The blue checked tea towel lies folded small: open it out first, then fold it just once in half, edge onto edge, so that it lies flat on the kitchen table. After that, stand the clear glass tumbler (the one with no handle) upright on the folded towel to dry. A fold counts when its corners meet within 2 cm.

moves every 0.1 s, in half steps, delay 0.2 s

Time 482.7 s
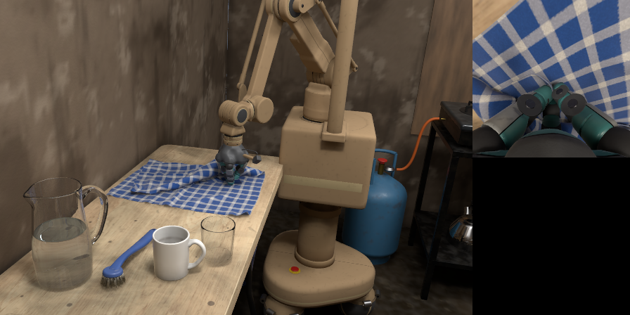C521 R501644582500600502406501465000t500492618i511506621m491505619e538510619

R501484490
R503482489
R503480489
R503480489
R501482490
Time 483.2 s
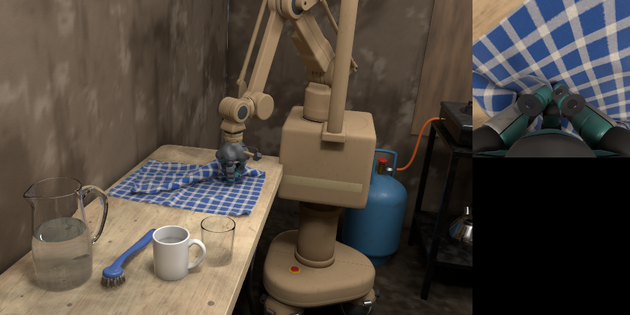C521 R501641580500600503406501465000t500492618i510506620m492505619e540509620

R500490494
hold
R500498500
hold
hold
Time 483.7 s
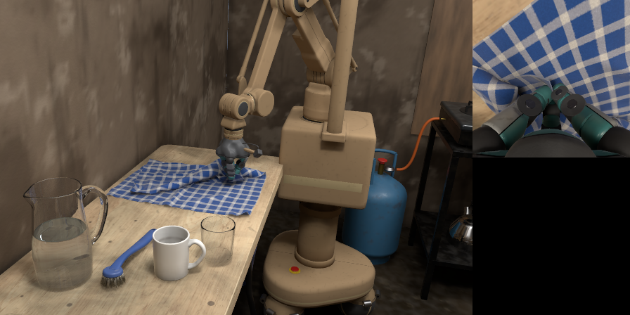C521 R501638579500600502406501465000t500492618i510506620m492505619e541507620

hold
R504498482
R506494462
R509494453499500501500
R509494453497500500500
R509494453497500500500
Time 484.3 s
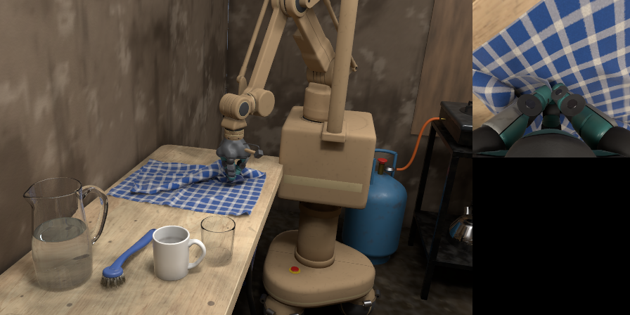C521 R502637575500600503406501465000t500492618i510506620m492505619e542507619

R509496450497500500500
R508496452
R508498452497500500500
R508500452
R508502452
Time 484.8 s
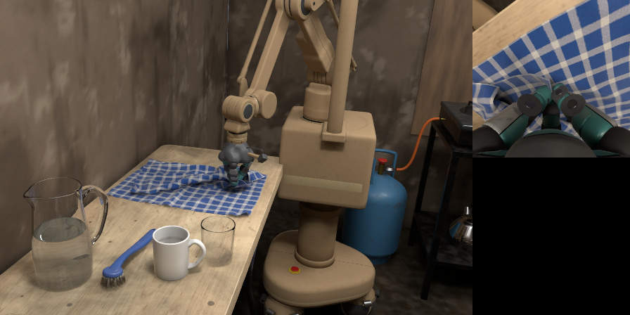C521 R504636562500600501406500465000t500492618i510506620m492505619e545509615

R508502452
R506502453
R506504453
R506504453
R506504453
